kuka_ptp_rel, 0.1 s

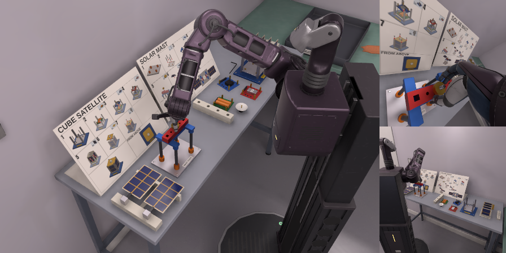R joints 123 8 -140 107 103 -78 161, 455 -113 185, 0 0 -100, 14 -99 0, 35, tips 12 16 104, 20 63 106, 5 63 105, -8 33 53, -18 33 49. Torso joints 736. Base. Camera 347 788 1099, 4 -70 -71, -100 -6 0

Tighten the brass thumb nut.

PTP_REL {A1 0.98, A2 1.20, A3 -0.46, A4 3.55, A5 -5.89, A6 2.40, A7 -3.27}
GRIP(34.9)
SET_ring({ring_x 0.0, ring_y -0.1, ring_z 1.0})
